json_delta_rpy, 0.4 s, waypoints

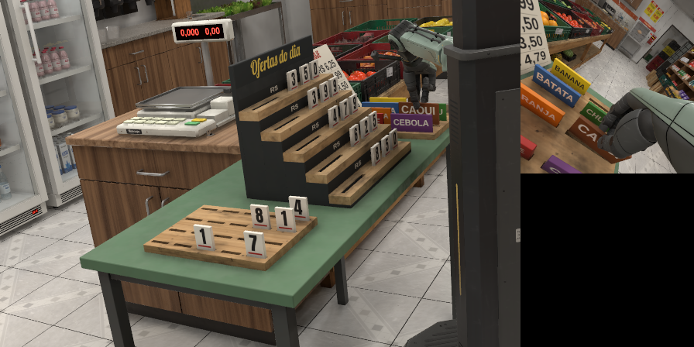R 500 9 872, 3 -2 -100, 77 -64 3, 3, tips 20 46 149, 30 68 150, 7 67 150, -13 50 69. Base. Camera -1482 641 1391, 95 -6 -32, -10 -99 -13

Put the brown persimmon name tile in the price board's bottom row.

{"arm": {"position": {"x": -10.6, "y": 10.9, "z": 37.4}, "rotation": {"roll": -0.1, "pitch": 0.9, "yaw": 2.9}, "grip": 0.00, "thumb": {"thumb_x": 1.7, "thumb_y": 17.0, "thumb_z": -5.5}, "index": {"index_x": -1.1, "index_y": -7.0, "index_z": -2.6}, "middle": {"middle_x": 0.1, "middle_y": -8.8, "middle_z": -3.8}, "ring": {"ring_x": 0.0, "ring_y": 0.9, "ring_z": -1.6}}}
